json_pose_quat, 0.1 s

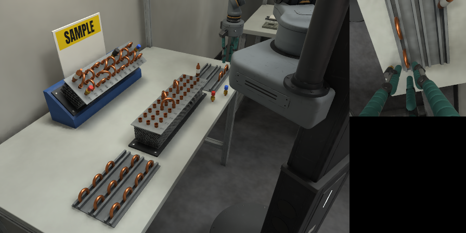R 571 -318 67, 0 0 -100, 57 82 0, 31. Base. Camera -292 692 678, 64 -49 -60, -61 -79 0
{"arm": {"position": [0.571, -0.318, 0.067], "rotation": [0.001, -0.301, -0.954, -0.001], "gripper": 0.031}, "base": [0.000, 0.000, 0.000]}

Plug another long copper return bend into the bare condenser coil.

{"arm": {"position": [0.572, -0.319, 0.053], "rotation": [-0.001, -0.301, -0.953, 0.000]}}
